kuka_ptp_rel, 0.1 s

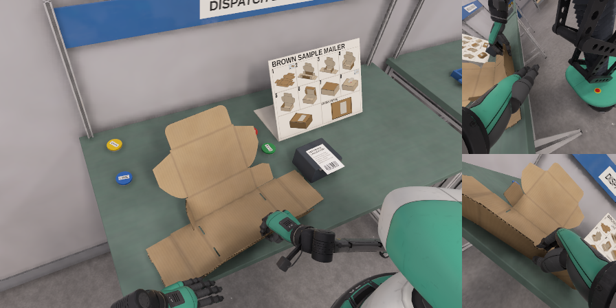R joints 16 34 -56 130 -15 -80 61, 387 -50 919, 26 1 -96, 96 6 26, 0, tips 16 41 124, 22 53 125, 4 53 124, -13 52 122, -28 51 110. L joints 37 83 -60 115 112 -55 -77, 318 259 903, 0 0 -100, 3 100 0, 29, tips 55 -104 74, 27 -143 97, 4 -153 102, -17 -145 98, -39 -121 88. Torso joints 339. Base. Camera 53 371 1834, 53 -41 -74, -55 -83 7

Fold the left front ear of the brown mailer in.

R: PTP_REL {A1 -0.14, A2 0.02, A3 -0.08, A4 -0.24, A5 -0.19, A6 0.30, A7 0.15}
L: GRIP(29.6)
L: SET_little({little_x 0.5, little_y 2.9, little_z 2.7})
